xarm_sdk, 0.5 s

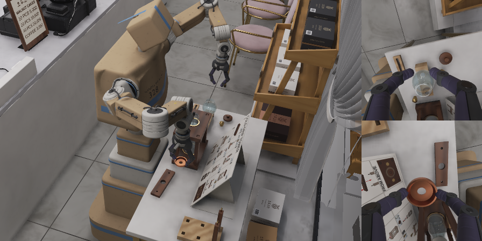R 305 -257 183, 1 0 -100, -97 26 -1, 46, tips 0 -32 145, 0 31 146. L 321 348 190, 0 0 -100, 98 -18 0, 26, tips 0 22 146, 0 -21 146. Base. Camera 611 -1435 1483, -20 72 -66, 95 31 5
right.set_servo_cartesian([304.7, -256.9, 183.1, -179.5, 0.2, -104.8])
right.set_gripper_position(311)
right.move_thumb(0.0, -31.8, 145.3)
right.move_index(0.0, 30.9, 146.1)
left.set_servo_cartesian([321.2, 348.4, 190.3, 179.8, 0.1, 79.8])
left.set_gripper_position(178)
left.move_thumb(0.0, 21.7, 145.6)
left.move_index(0.0, -21.3, 146.4)
base.move(0.0, 0.0, 0.0)

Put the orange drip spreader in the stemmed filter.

right.set_servo_cartesian([298.2, -148.6, 258.6, -180.1, 0.1, -104.8])
right.set_gripper_position(210)
right.move_thumb(0.0, 1.6, 132.5)
right.move_index(0.0, -17.0, 123.1)
left.set_servo_cartesian([321.2, 348.9, 190.4, 179.7, 0.2, 79.8])
left.set_gripper_position(179)
left.move_index(0.0, -21.3, 145.6)
base.move(0.1, -0.2, 0.0)
